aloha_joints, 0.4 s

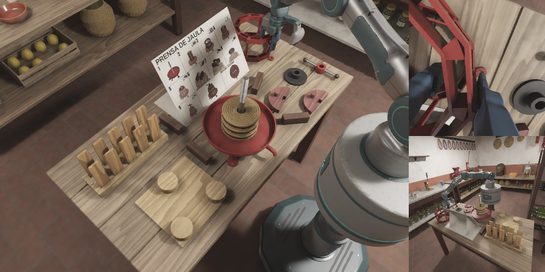R joints 34 74 53 0 52 -121, 632 -406 65, 0 0 -100, -100 5 0, 51. Torso joints 255. Base. Camera 171 669 1029, 35 -43 -83, -79 -62 -1
[0.593, 1.297, 0.928, -0.002, 0.916, -2.117, 0.56, 0.255, 0.000, 0.000, 0.000]

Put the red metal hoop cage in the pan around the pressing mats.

[0.594, 1.295, 0.933, -0.003, 0.912, -2.116, 0.14, 0.255, 0.000, 0.000, 0.000]
